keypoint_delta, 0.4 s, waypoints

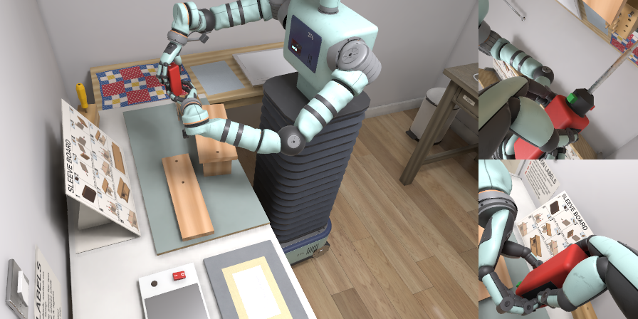R -185 680 1044, 6 100 -7, -64 -2 -76, 35, tips 13 15 105, 18 62 105, 3 63 105. L -181 715 1042, -83 0 56, -56 4 -82, 36, tips 13 -17 104, 18 -66 107, 4 -65 105. Base. Camera 1867, 3 70 71, 100 -5 0

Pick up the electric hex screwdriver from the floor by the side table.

R500500500490499489509499512t507549474i498468487m501480493 L501499500496501496501500504t500501500i500499500m500499500 B500500500
